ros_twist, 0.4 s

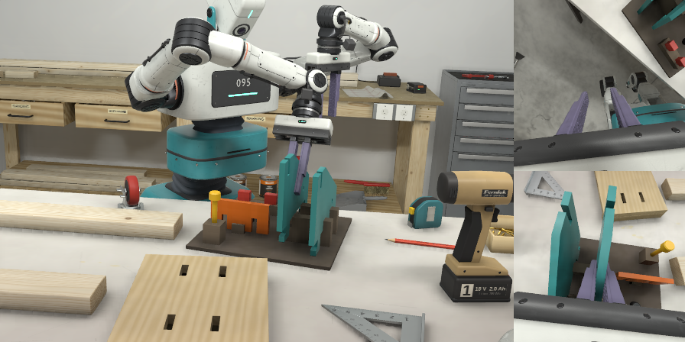R 497 -136 129, 30 -47 -83, -84 -55 0, 12. L 273 194 229, 0 0 -100, 0 -100 0, 46. Base. Camera 1453 -1070 553, -73 63 -28, 65 76 3

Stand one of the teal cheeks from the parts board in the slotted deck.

right_twist: {linear: {x: 0.042, y: -0.102, z: 0.173}, angular: {x: 0.00, y: 0.00, z: 0.00}}
right_gripper: {position: 0.000}
left_twist: {linear: {x: 0.000, y: 0.000, z: 0.000}, angular: {x: 0.00, y: 0.00, z: 0.00}}
left_gripper: {position: 0.046}
cmd_vel: {linear: {x: 0.000, y: 0.000}, angular: {z: 0.000}}
